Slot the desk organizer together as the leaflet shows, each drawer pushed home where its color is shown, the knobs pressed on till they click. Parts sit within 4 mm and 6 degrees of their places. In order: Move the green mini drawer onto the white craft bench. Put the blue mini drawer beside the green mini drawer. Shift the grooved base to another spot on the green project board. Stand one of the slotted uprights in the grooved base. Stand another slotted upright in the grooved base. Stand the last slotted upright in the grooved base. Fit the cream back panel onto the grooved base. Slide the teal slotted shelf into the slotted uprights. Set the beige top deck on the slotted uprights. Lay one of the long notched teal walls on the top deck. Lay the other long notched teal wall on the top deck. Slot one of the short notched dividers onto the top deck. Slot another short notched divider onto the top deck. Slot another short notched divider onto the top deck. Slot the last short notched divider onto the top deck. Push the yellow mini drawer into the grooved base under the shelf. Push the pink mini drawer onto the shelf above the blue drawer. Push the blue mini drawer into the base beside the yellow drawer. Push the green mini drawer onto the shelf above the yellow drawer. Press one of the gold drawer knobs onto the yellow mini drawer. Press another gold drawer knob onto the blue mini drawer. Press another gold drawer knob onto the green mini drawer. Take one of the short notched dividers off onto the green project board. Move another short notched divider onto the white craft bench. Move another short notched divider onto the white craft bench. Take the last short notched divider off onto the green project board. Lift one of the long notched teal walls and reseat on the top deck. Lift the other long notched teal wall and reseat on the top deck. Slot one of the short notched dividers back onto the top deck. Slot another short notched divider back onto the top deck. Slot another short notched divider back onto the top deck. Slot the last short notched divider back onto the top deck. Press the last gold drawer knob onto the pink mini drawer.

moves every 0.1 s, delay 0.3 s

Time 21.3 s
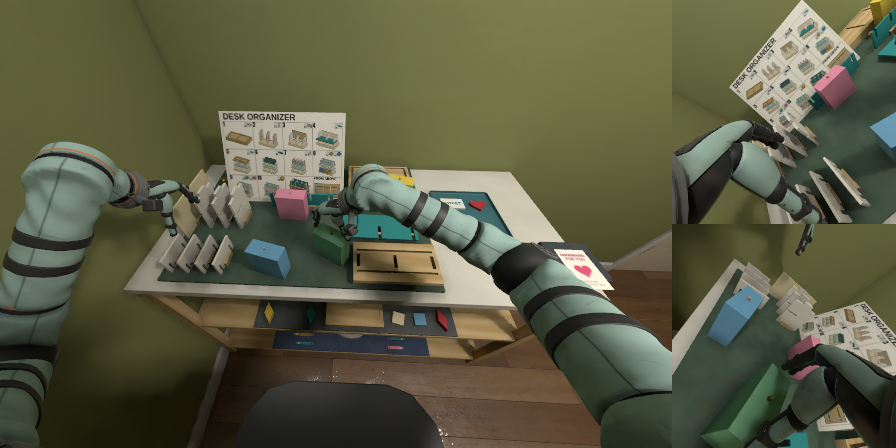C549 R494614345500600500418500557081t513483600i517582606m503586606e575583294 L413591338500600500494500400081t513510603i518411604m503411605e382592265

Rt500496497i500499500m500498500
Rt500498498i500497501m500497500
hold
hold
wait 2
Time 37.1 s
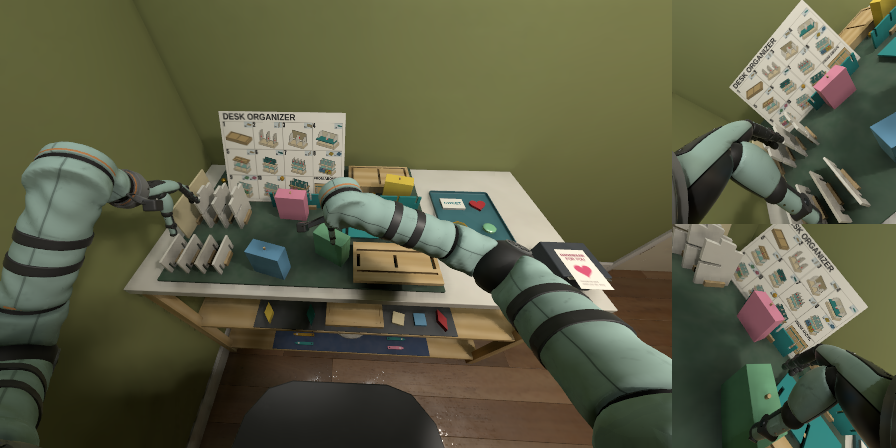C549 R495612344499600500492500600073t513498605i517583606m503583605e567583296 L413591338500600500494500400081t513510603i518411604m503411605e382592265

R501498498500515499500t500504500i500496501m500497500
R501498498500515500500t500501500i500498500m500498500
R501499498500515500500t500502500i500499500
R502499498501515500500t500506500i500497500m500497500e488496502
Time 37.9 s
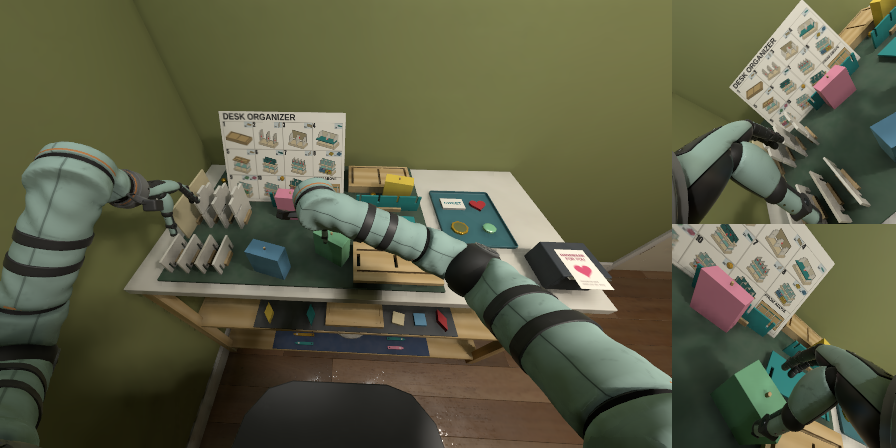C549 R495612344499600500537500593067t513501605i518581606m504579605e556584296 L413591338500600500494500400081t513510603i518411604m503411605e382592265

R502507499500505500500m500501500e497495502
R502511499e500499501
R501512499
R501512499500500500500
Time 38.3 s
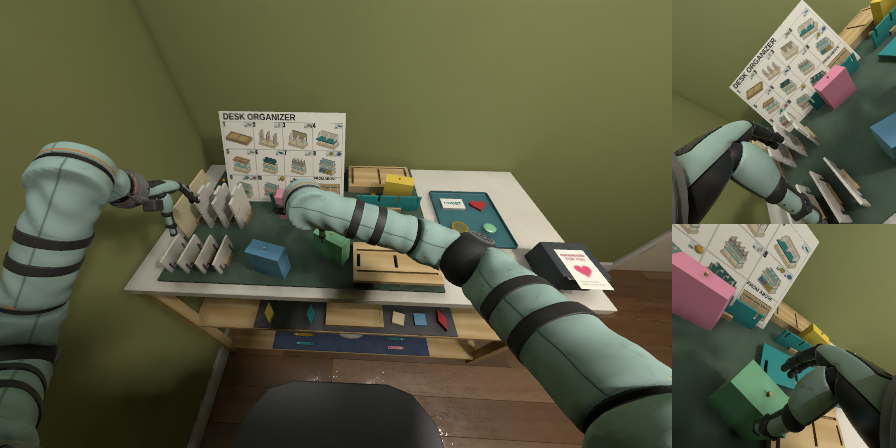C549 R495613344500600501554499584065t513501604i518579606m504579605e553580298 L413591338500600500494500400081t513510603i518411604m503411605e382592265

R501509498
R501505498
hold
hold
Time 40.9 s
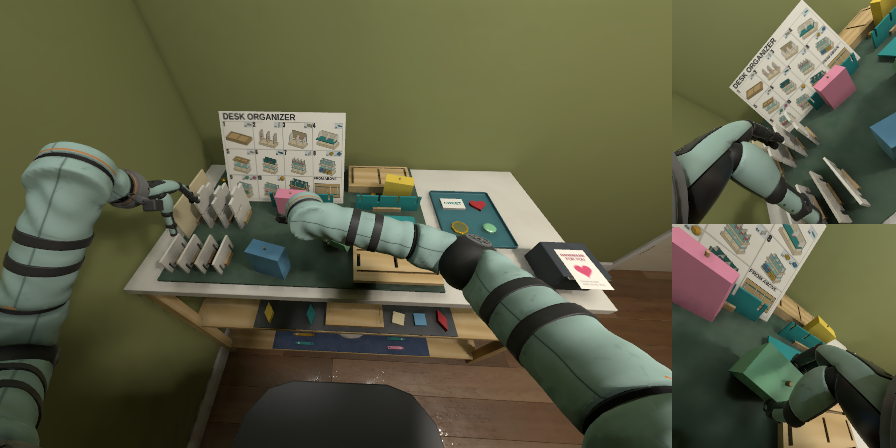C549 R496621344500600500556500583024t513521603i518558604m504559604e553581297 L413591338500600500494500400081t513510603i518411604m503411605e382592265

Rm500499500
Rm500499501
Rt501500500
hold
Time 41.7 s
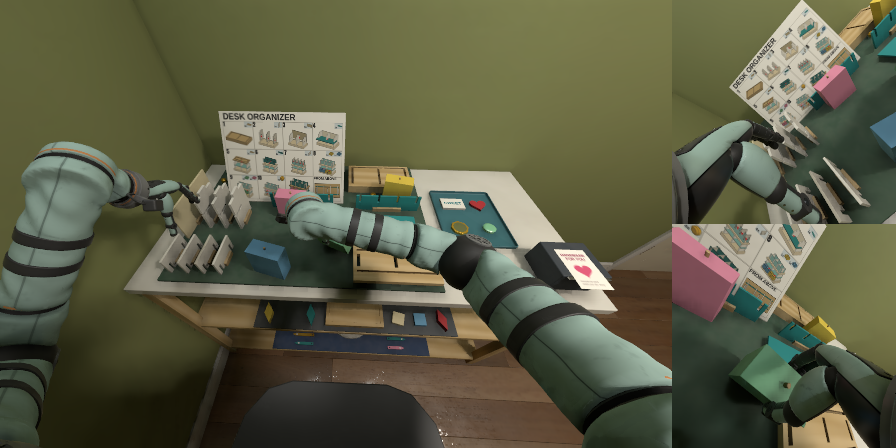C549 R496621344500600500556500583027t513518604i518558605m504557605e553581297 L413591338500600500494500400081t513510603i518411604m503411605e382592265

R496494497t501512498i500494499m500496499
R495494497t501513497i500492499m500496499
R496494497t501511497i500492498m500496499
R498494497t501507498m500497499
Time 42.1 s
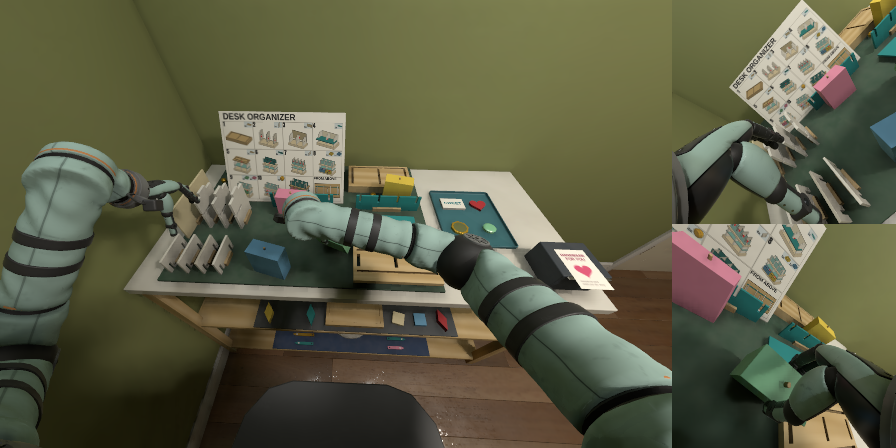C549 R494620343500600501556500583023t513521604i518557605m504555605e552581298 L413591338500600500494500400081t513510603i518411604m503411605e382592265

R499494498t501505499i500497500m500498500
Rt500503499i500500501
R500497498t500502500i500501501m500501501
Rt500501500i500501500
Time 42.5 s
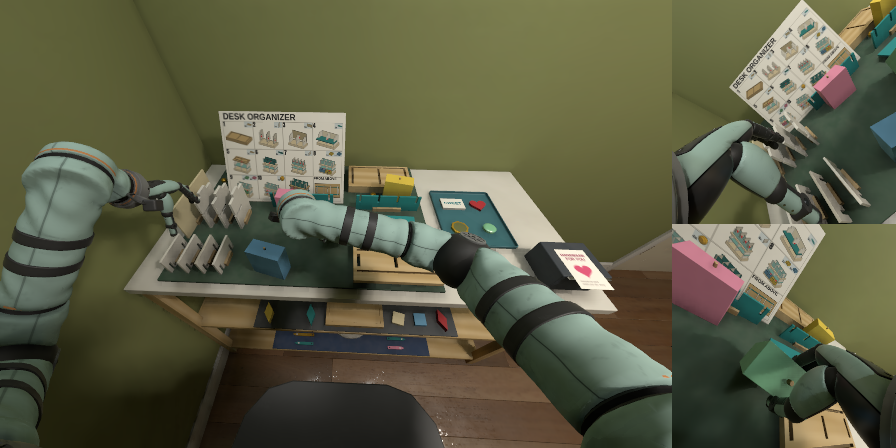C549 R492618343500600500556500583012t513526603i518552603m504551604e550580298 L413591338500600500494500400081t513510603i518411604m503411605e382592265

Rt501500500m500502500
Rt501499500i500501500m500502500
hold
Rt500499500
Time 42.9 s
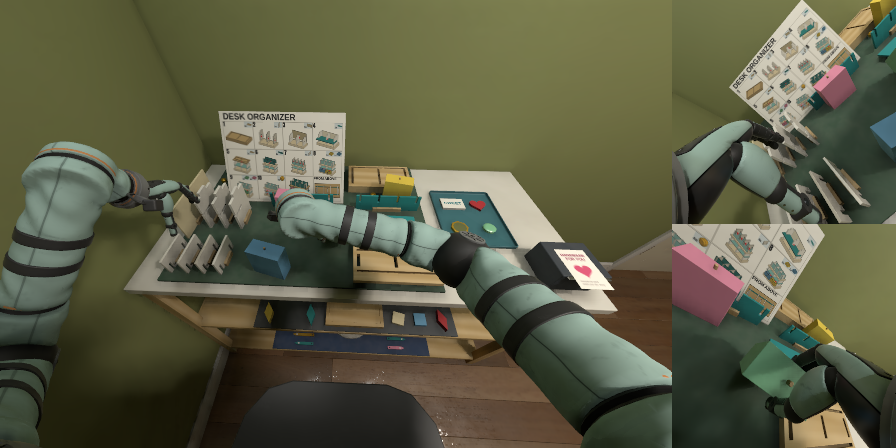C549 R492617342500600501556500583016t513525604i518554605m504551605e550580298 L413591338500600500494500400081t513510603i518411604m503411605e382592265

hold
Rt500501500
Rt500503500i499499500m500499500
Ri499498500
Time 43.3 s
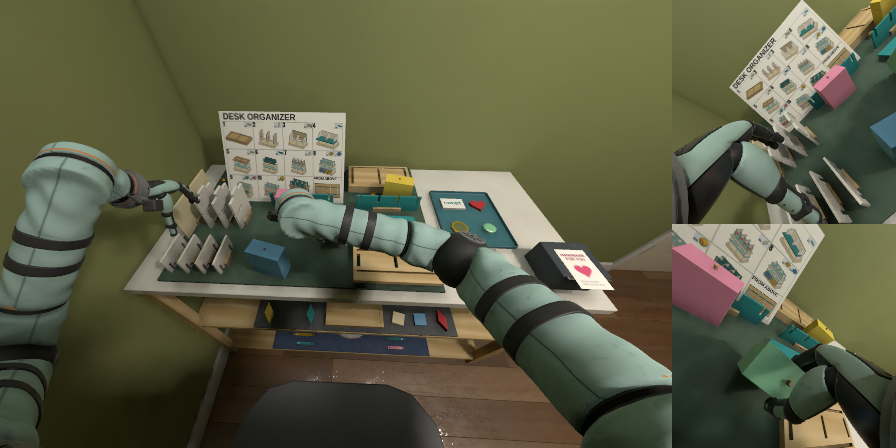C549 R492618342500600500556500583019t513523604i518555605m504553605e550580298 L413591338500600500494500400081t513510603i518411604m503411605e382592265

hold
Ri500499500
Rt500501499
Rt500504499i500498500m500499500
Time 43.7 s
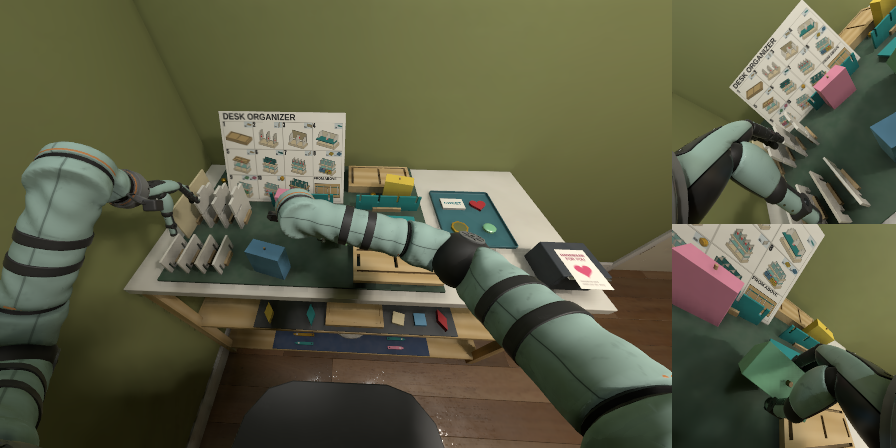C549 R492618342500600500556500583017t513524604i517554605m504552605e550580298 L413591338500600500494500400081t513510603i518411604m503411605e382592265

R501496499t501509498i500495499m500498500
R501494498t501512497i500493498m500497499
R501493498t501512497i500493498m500497499e500493503
R501491499t501511497i500494499m500497499e501489505
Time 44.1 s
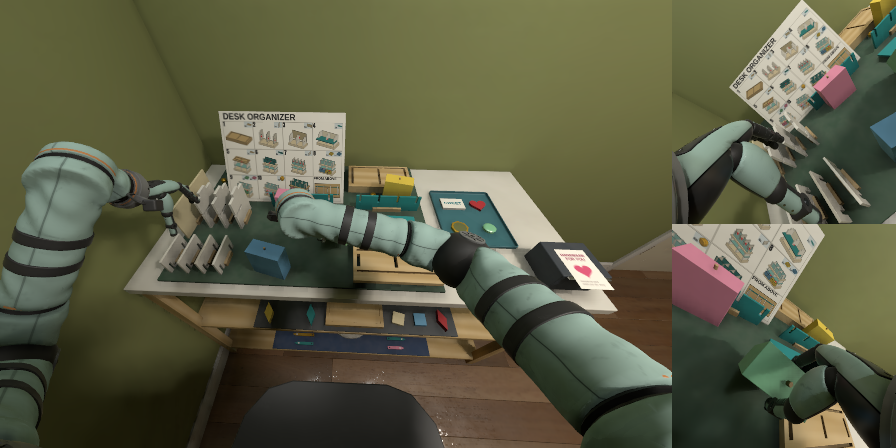C549 R492617342500600500556500583017t513524604i517554605m504552605e550580298 L413591338500600500494500400081t513510603i518411604m503411605e382592265

R502490499i500497499m500496499e501488505
R502490499e501488504
R501490499i500498500e500488504
R500492499e499489504
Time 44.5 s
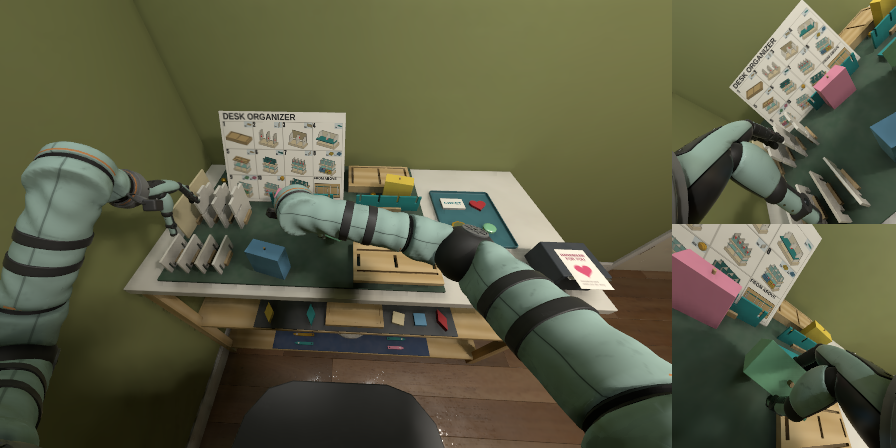C549 R492615342500600501556499583010t513527604i517549604m504550604e550577299 L413591338500600500494500400081t513510603i518411604m503411605e382592265

R501495499e499491503
R501495499e500493502
Re499496501
hold
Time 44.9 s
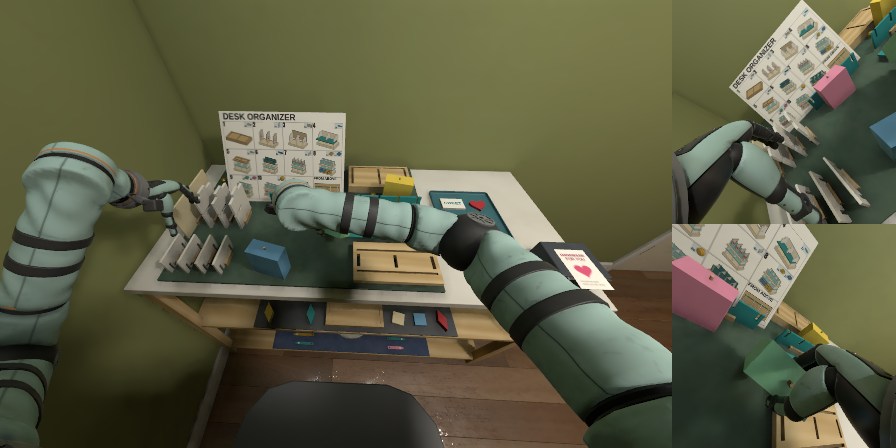C549 R492612343500600501556499583011t513526604i518549604m504550604e551572301 L413591338500600500494500400081t513510603i518411604m503411605e382592265

hold
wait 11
R505499498501500500500
R511499496502499500500
R518499494503499499500
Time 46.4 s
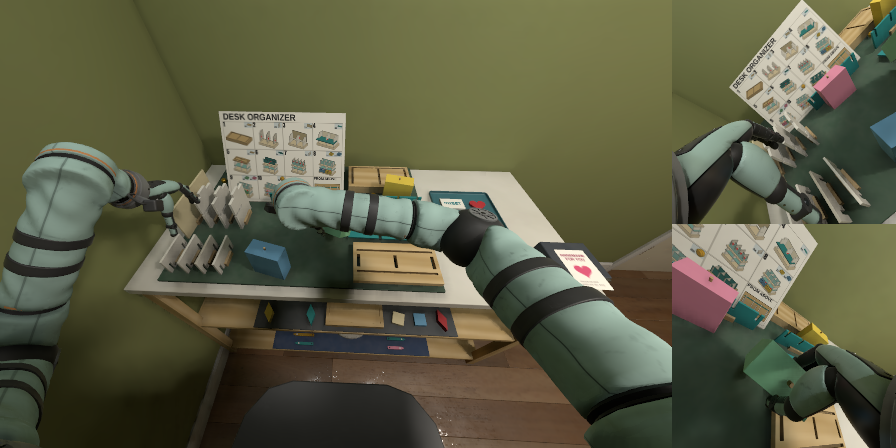C549 R492611343500600500556500583011t513526604i518549604m504550604e551570302 L413591338500600500494500400081t513510603i518411604m503411605e382592265

R526499493504498499500
R534499492506497498500
R540498490507497498500
R543499489507496498500
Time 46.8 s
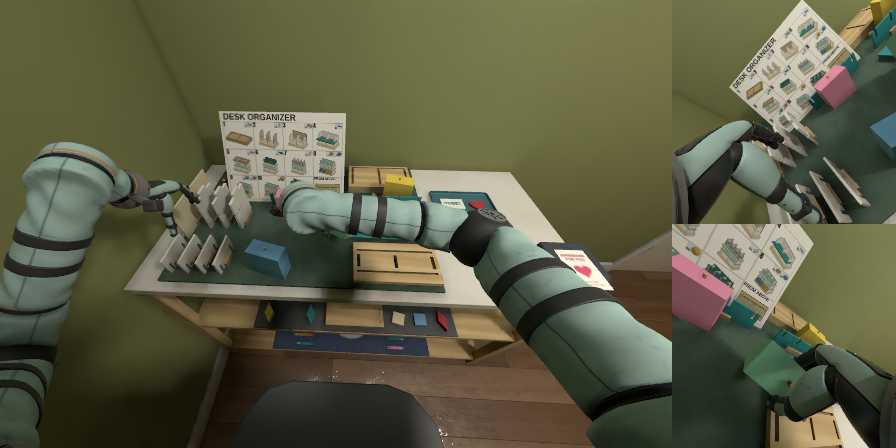C549 R496612341501600503555497584011t513526604i518549604m504550604e556570302 L413591338500600500494500400081t513510603i518411604m503411605e382592265

R544500490508496497500t500511496m500496498
R544501491508497497500
R544501492507497497500
R545500491507496497500
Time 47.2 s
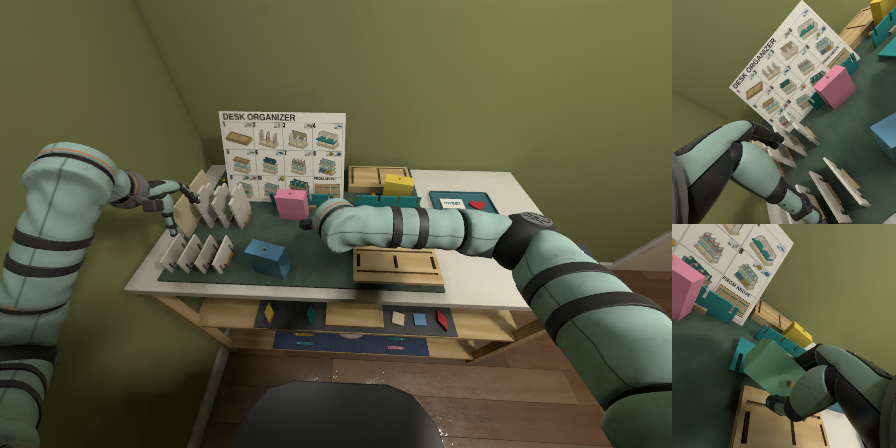C549 R512612338503599514550487586011t513526604i518549604m504550604e573571299 L413591338500600500494500400081t513510603i518411604m503411605e382592265

R545499490508496497500
R543500490508496497500
R542501489508496498500
R543500489508497498500
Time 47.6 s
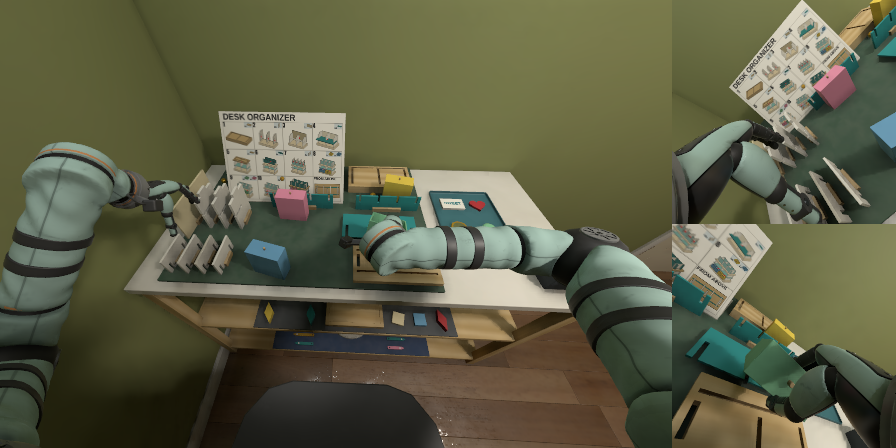C549 R532612334505597525544475586011t513526604i518549604m504549604e593572291 L413591338500600500494500400081t513510603i518411604m503411605e382593265

R544501489508497497500e536481468
R543503488508496497500e532479467
R542504486507497498500e529481465
R540505485507497498500e525482465
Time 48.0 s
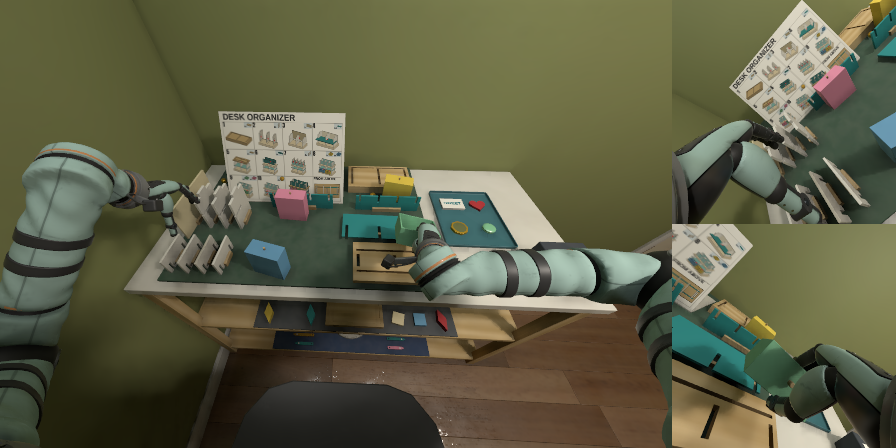C549 R550613330507592538538463585010t513527604i518549604m504549604e611568278 L413591338500600500494500400081t513510603i518411604m503411605e382593265

R539506484507497498500
R539507482506497498500
R539508481506497498500
R539509480506497499500
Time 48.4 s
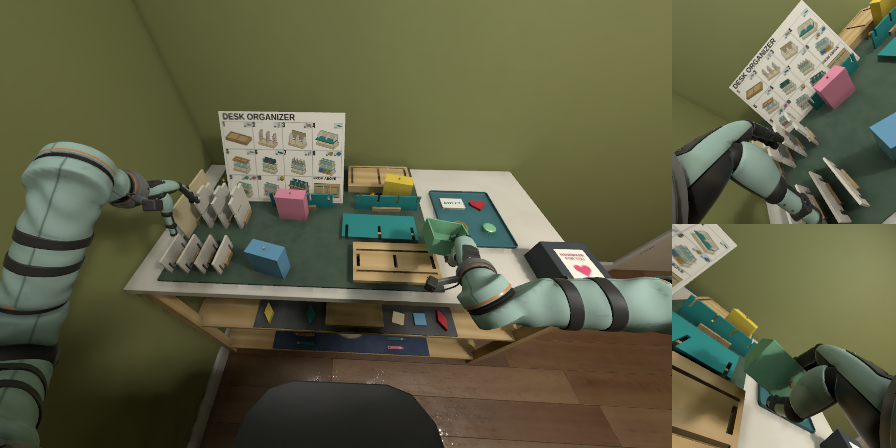C549 R569615324508587548531452582010t513527604i518549604m504549604e623559262 L413591338500600500494500400081t513510603i518411604m503411605e381592265

R540510480506497499500
R540510482506497498500
R539509483506497498500
R534508484506498499500
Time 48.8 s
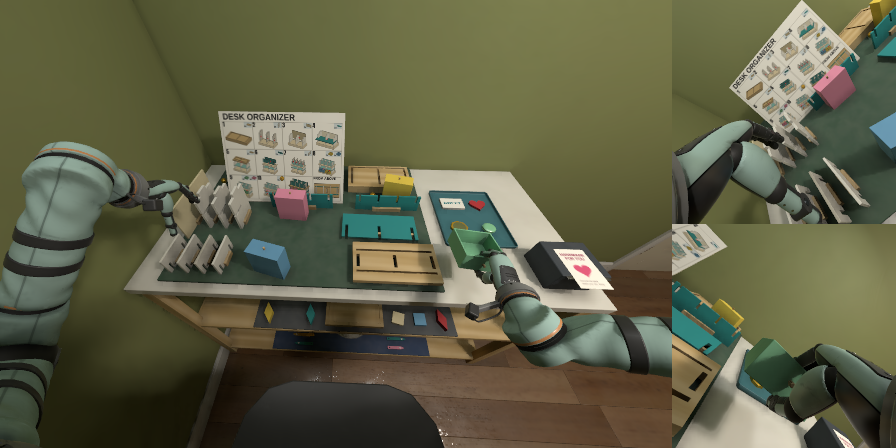C549 R586619317508582556526444578010t513527603i518549604m504549604e630552247 L413591339500600500494500400081t513510603i518411604m503411605e381592265

R529506486505498499500
R526506488504498499500e502500486
R522507489504498499500e503509478
R519507490503499499500e503515471 Le500500500
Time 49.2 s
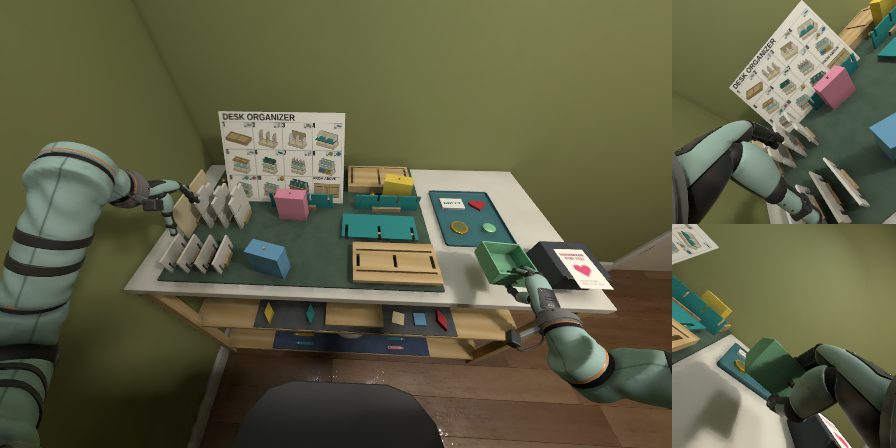C549 R602623309507577564522437574010t513527603i518549604m504549604e631547237 L413591339500600500494500400081t513510603i518411604m503411605e381592265

R519507490503499499500e502518467
R518510490503499499500e500523467
R516513491503500499500e498527469
R511516494502500499500e497526478
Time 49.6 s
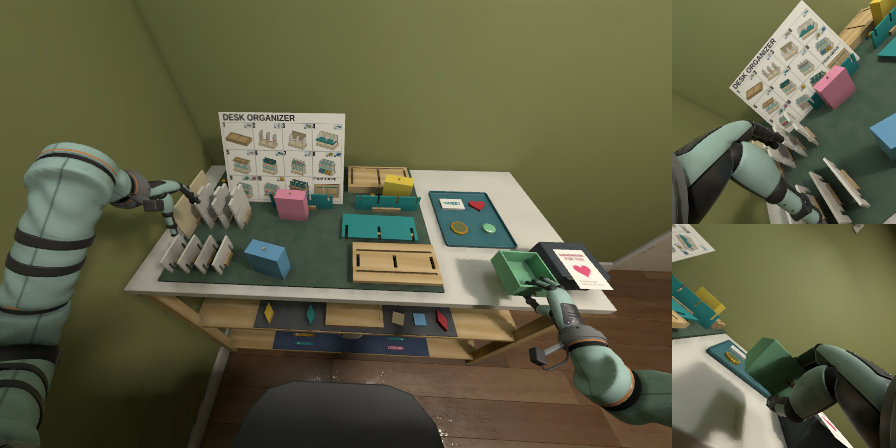C549 R612627305506573568518433572010t513527603i518549604m504549604e632550227 L413591339500600500494500400081t513510603i518411604m503411605e381593265

R506515498e496523488
R501514499
R499512498
R499509498
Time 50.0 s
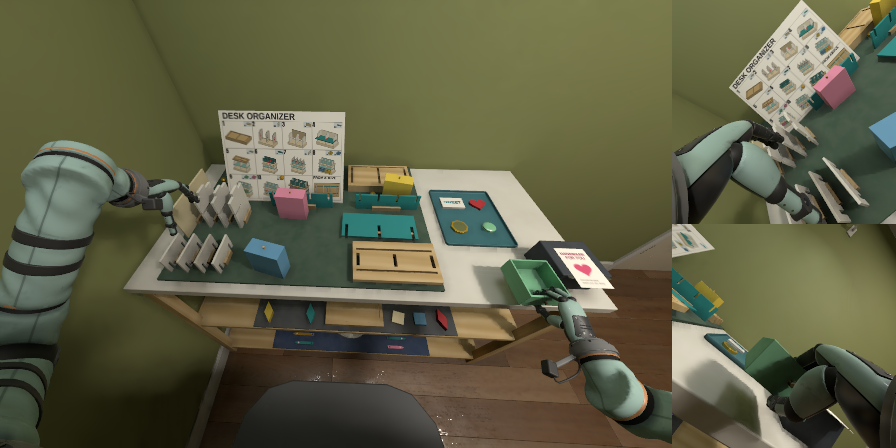C549 R619633301506571570517430569009t513527603i518549604m504549603e631559215 L413591339500600500494500400081t513510603i518411604m503411605e381592266

R499505499
R499502499
hold
hold
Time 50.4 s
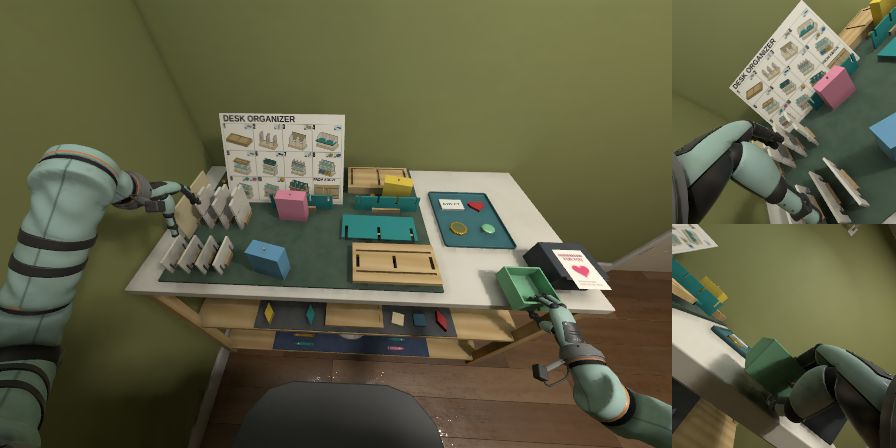C549 R620640302506571570516430569009t513527603i518549604m504549603e630568214 L413592339500600500494500400081t513510603i518411604m503411605e382593266

hold
hold
hold
R499498499
hold
R499498499
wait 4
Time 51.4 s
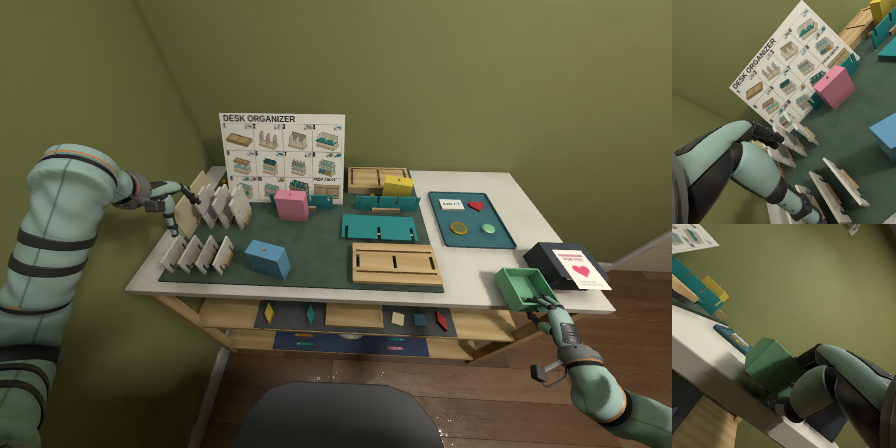C549 R619641301506571570517430569009t513527603i518549604m504549603e630568213 L413592339500600500494500400081t513510603i518411604m503411605e382593266

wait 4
R499501500
R499503500
R499503499
R500502499
R500502499
R499503499
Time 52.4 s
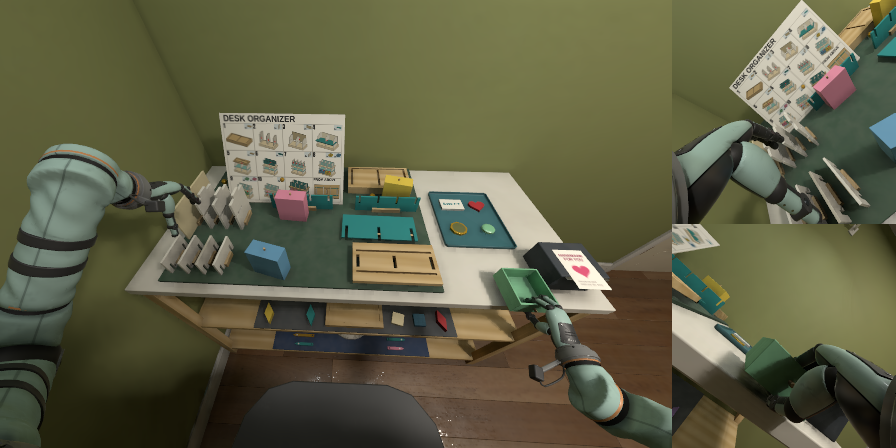C549 R619642302506571570517430569009t513527603i518549604m504549603e629570213 L413592339500600500494500400081t513510603i518411604m503411605e382593266

R499503499
R500503499
R500503499
R500502499e498507496
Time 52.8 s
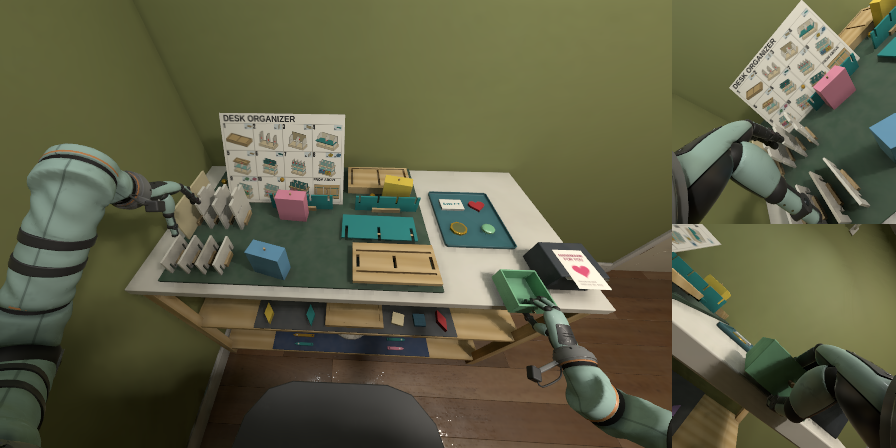C549 R619644302506571570517430569009t513527603i518549604m504549603e629571213 L413592339500600500494500400081t513510603i518411604m503411605e382593266

Re499505496
R500498499t502511497
hold
hold
